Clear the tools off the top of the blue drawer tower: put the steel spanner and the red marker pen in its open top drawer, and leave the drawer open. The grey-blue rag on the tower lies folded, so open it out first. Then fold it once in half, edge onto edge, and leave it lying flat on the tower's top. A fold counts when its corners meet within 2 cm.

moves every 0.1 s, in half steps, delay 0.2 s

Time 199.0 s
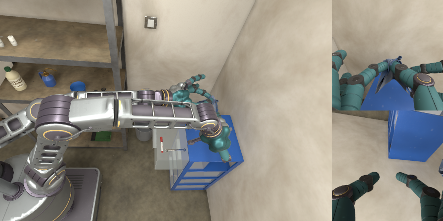C553 R595700346552585510481500598046t500462732i537665706m500536735r463664707e439616321 L580682408594521528529499404000t500518734i537376733m500490735r463376732e388681368

hold
hold
R499498493
R504506471
R509518447
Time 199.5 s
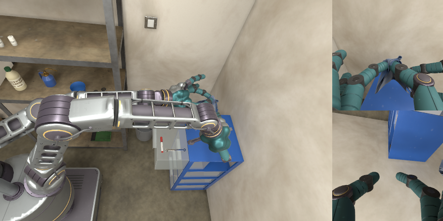C553 R595700346552585510481500598046t500462732i537665706m500536735r463664707e439616321 L580682408594521528529499404000t500518734i537376733m500490735r463376732e388681368

R510524435
R510524435
R510522435
R511520439
R506512461
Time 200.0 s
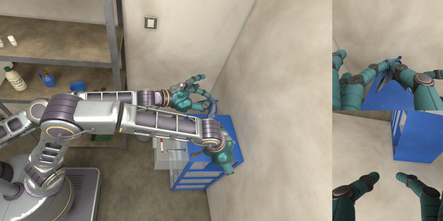C553 R599706332552585511481499598046t500462732i537665706m500536735r463664707e441617323 L580682408594521528529499404000t500518734i537376733m500490735r463376732e388681368

R500502485
hold
R496492500
hold
R498496499
